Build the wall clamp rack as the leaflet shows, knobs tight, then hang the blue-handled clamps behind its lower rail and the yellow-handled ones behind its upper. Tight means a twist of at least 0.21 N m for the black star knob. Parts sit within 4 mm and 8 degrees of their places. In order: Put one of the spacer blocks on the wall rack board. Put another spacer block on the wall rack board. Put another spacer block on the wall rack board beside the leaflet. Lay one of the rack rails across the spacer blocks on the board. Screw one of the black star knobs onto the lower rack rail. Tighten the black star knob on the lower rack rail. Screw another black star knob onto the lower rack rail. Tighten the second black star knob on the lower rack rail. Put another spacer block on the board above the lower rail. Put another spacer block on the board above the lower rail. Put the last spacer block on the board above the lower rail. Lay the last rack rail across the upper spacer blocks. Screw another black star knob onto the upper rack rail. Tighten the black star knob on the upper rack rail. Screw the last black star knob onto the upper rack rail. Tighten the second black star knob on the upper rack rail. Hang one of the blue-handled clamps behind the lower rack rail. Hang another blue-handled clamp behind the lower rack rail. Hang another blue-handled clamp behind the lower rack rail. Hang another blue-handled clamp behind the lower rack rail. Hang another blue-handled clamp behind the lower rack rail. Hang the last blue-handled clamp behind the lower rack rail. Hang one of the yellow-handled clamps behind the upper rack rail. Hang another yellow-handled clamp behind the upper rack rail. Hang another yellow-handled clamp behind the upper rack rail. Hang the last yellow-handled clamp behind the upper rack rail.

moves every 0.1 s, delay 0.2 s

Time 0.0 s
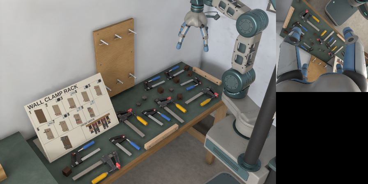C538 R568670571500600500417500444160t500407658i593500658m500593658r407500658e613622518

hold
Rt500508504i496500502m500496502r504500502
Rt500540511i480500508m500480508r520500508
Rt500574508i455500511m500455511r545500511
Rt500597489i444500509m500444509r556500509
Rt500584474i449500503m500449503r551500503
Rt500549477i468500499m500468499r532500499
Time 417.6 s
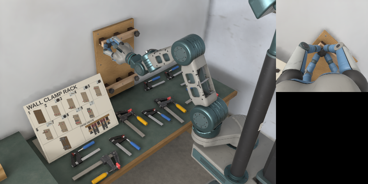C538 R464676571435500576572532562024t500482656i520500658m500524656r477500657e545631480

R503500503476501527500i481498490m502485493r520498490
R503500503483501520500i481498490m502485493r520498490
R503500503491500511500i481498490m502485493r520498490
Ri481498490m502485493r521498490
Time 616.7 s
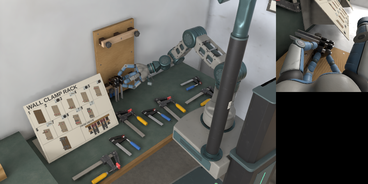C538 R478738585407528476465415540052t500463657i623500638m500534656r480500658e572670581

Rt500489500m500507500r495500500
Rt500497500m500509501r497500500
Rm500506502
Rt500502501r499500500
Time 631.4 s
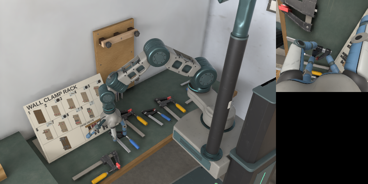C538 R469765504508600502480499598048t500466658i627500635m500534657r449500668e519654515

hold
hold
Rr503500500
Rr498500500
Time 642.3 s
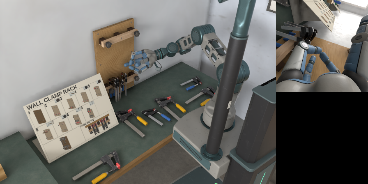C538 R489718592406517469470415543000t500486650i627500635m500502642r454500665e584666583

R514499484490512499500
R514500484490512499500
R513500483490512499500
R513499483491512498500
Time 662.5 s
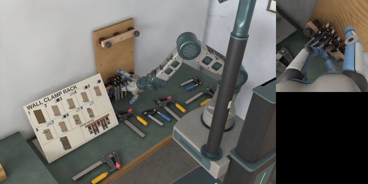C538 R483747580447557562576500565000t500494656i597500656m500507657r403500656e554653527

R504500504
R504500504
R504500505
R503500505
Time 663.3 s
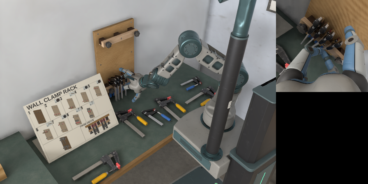C538 R485747584447557562576500565000t500494656i597500656m500507657r403500656e556652529

R499500505
R498500503
R498500503
R499499503t500518488m500470478
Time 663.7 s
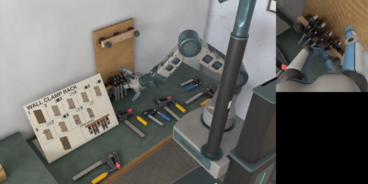C538 R485747586447557562576500565000t500494656i597500656m500507657r403500656e556652531

R501499503t500515490i501500499m500474482r498500499
R503500503t500514492m500477485r499500499
R504500503t500509495i499500500m500484490r501500500
R504500503t500510495i499500500m500483490r501500500
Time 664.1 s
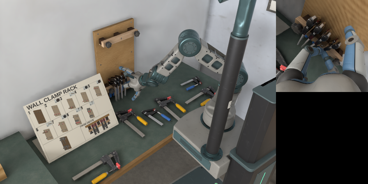C538 R485747587447557562576500565000t500494656i598500656m500507658r402500656e556652532

R504500503t500512493m500480487
R504500503t500514491m500476484
R504500503t500516490i501500500m500474482
R504500503t500518488m500471479
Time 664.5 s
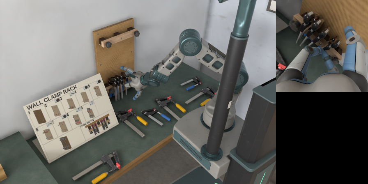C538 R487747588447557562576500565000t500494657i597500656m500507658r403500656e557651532

R504500504t500520487m500468476
R504500504
R503499503
R502499503
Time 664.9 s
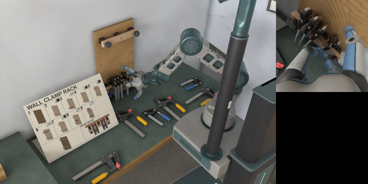C538 R489747589447557562576500565000t500494656i598500656m500507658r403500656e558651533

R502500502
hold
R502501498
R502501496
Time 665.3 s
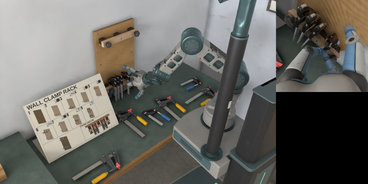C538 R490747590447557562576500565000t500494656i598500656m500507658r403500656e559651533

R502500494
R502500494
R503500495
R502500495
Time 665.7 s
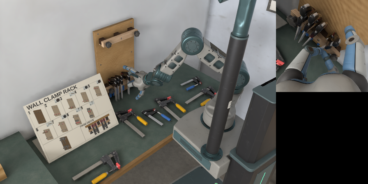C538 R490747588447557562576500565000t500494656i598500656m500507658r403500656e559650532

R501500494
R500500494
R500500496
hold
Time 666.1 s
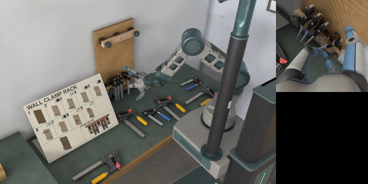C538 R491747586447557562576500565000t500494656i598500656m500507658r403500656e559650530

hold
hold
R506497493t500515490i502500499m500474480r497500499
R513495486499499499500t500494498i512500493m500498494r488500494
R520493478499498498500t500471503i518500489m500522500r478500486
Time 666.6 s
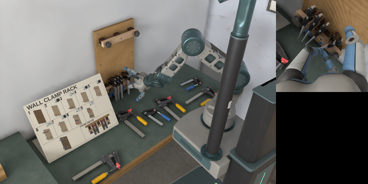C538 R491747585447557562576500565000t500494656i598500656m500507658r403500656e559650529

R524493473499497497500t500467502i519500488m500537502
R523495475498494494500t500475502i517500487m500533503r486500490e513480492
R518499480497491491500t500487499r492500494e510477502
R513504485496489488500r494500495
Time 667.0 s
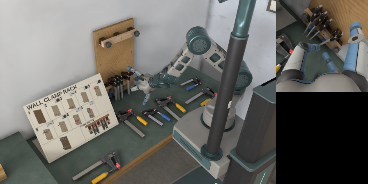C538 R500744575446560559573498568044t500466658i616500645m500529658r384500644e566642524

R512505487496488488500
R510505488496488488500
R508507490495488488500
R507507492495488488500
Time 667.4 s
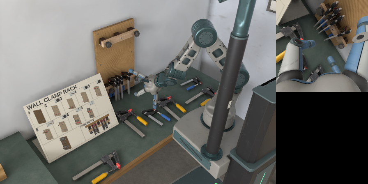C538 R506745568448571547560491579064t500458657i624500638m500542658r377500639e571635528

R506507493496488488500
R505507493496488488500
R503507494495488488500
R503507495495488489500
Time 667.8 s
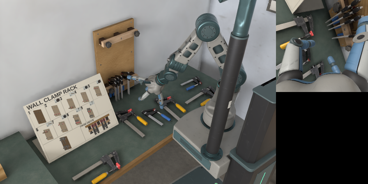C538 R509749563455583532541487590065t500458657i624500638m500542658r376500638e573633533

R503508496495488489500
R502508496496488488500
R502509496496488488500
R502510496496488488500
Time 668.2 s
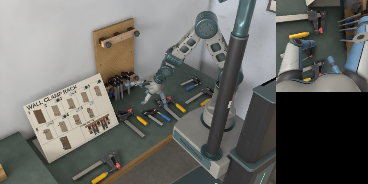C538 R511752561464591521524488596065t500458657i624500638m500542658r376500638e571633537

R502511497496488488500
R501512497496488489500
R501512497495488489500
R501512498496488488500
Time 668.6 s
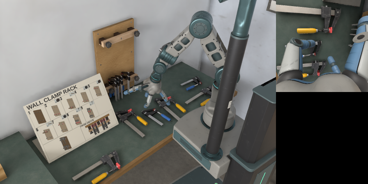C538 R512757559478597510504491599065t500458657i624500638m500542658r376500638e565635541

R500512499496489489500
R500511499497491491500
R500508500498494493500
R500504500499497496500
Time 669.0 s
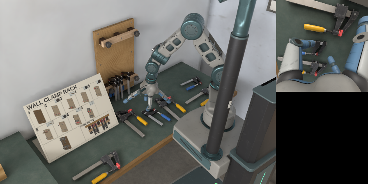C538 R512762558493600501486498599065t500458657i624500638m500542658r376500638e557639545

hold
hold
hold
R499502499500499500500
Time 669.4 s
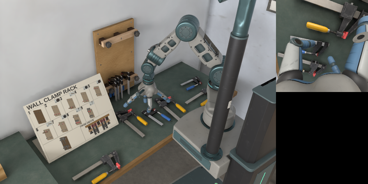C538 R513764558498600500482500598065t500458657i624500638m500542658r376500638e555641545

R499504498
R499506498500499501500
R500506498500498501500
R500505499
